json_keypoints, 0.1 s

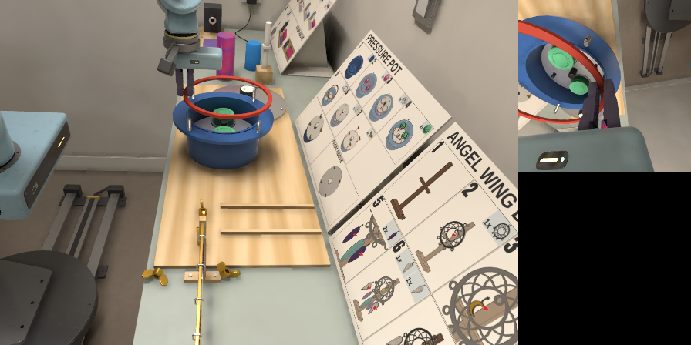R 499 30 173, 0 0 -100, -100 0 0, 8. Base. Camera 565 -737 549, 11 79 -60, 99 -8 8
{"arm": {"points": [499.0, 30.5, 293.2, 512.8, 30.1, 173.2, 485.3, 30.2, 173.1]}, "base": [0.0, 0.0, 0.000]}

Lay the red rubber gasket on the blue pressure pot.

{"arm": {"points": [492.0, 49.1, 287.1, 502.1, 48.8, 167.2, 482.1, 48.8, 167.1]}, "base": [0.0, -0.1, 0.000]}
